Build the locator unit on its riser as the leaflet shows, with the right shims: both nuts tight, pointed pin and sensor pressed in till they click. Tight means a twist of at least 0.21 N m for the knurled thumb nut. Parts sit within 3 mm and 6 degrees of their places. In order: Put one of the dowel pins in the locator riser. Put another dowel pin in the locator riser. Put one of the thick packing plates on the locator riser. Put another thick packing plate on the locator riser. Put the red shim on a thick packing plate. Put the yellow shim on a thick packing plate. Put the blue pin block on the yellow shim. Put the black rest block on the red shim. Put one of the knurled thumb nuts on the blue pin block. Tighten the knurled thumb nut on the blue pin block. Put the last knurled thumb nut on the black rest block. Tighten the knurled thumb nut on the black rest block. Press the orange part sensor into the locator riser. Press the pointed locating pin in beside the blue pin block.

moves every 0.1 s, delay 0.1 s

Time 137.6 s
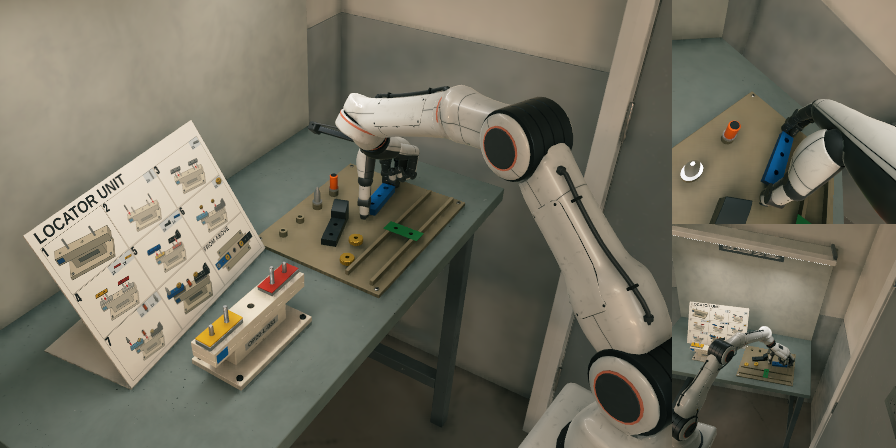C536 R522718577500600502546498589116t521498677i533635678m509635679r486557594l470556584e564620463

Ri500496500
Rt500503500i500496500m500496500
Rt500502500i500496500m500496500
Rt500502500i500501500m500496500
Rt500502499m500501499
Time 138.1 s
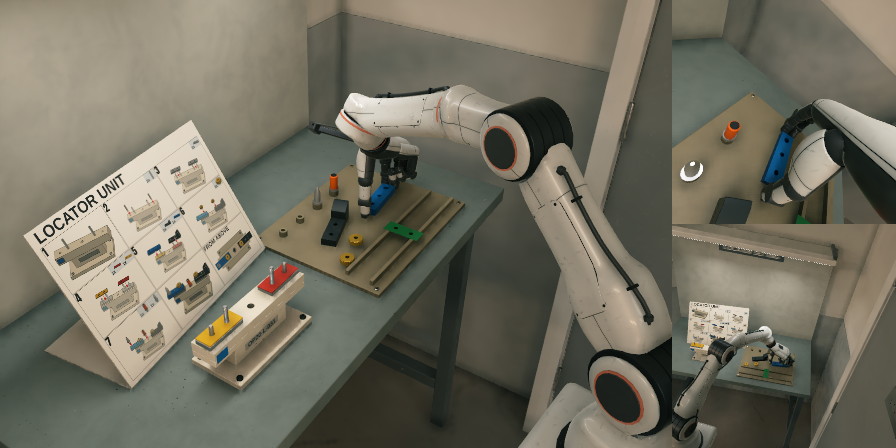C536 R522718577500600502546498589108t521502677i533630678m509631679r486557594l470556584e564620463

hold
Rt500504500i500497500m500497499r500500499
Rt500517501i500489500m500489499r500500496l500500497
R501498499t501531500i499483501m500483499
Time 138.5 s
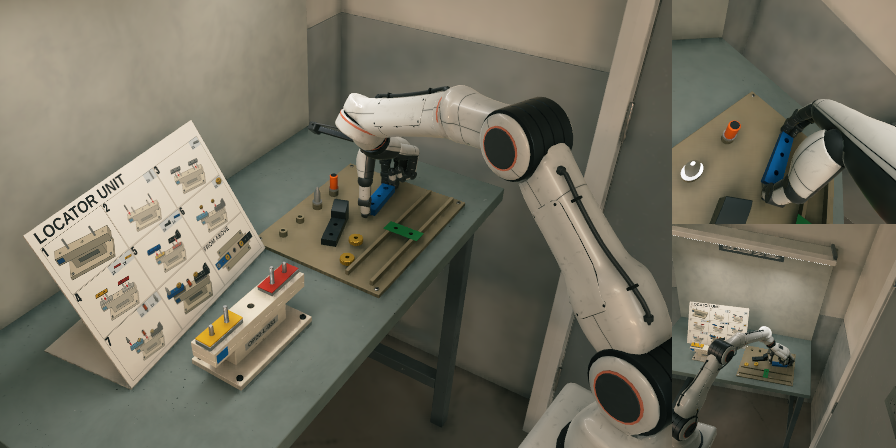C536 R522718577500600502546498589107t522503676i533631678m509631678r486557594l470556584e564620463

R501495499t501534499i499483500m500482498r500500496l501501496
R500492499t501537498i499481500m499480498r500500496l501501496
R500488500r500500496
R500485500r500501496l500501497
